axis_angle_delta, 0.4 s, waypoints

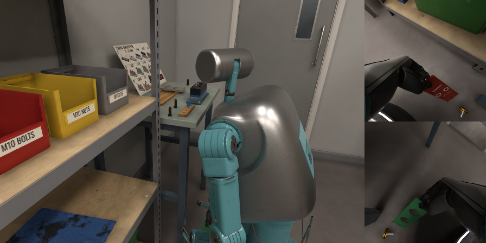R 311 -142 178, 15 33 -93, 6 -95 -32, 0, tips 15 42 123, 24 47 125, 5 49 124. L 310 145 176, 15 -46 -88, -7 -89 45, 0, tips 14 -40 123, 22 -52 125, 5 -52 125. Base. Camera 23 821 1210, 40 -83 -37, -89 -45 3

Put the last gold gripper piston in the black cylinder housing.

right position: 0.5 -0.2 -0.4; rotation: 0.70 0.50 -0.50 1.5; thumb: 0.4 2.5 -1.2; index: -0.6 -1.5 -0.8; middle: -0.1 -1.5 -1.0
left position: 0.2 -0.4 -0.2; rotation: -0.03 0.92 0.39 1.3; thumb: 0.3 -3.1 -1.6; index: -0.4 2.1 -1.1; middle: 0.1 1.4 -0.9
base: -0.1 -0.1 0.0
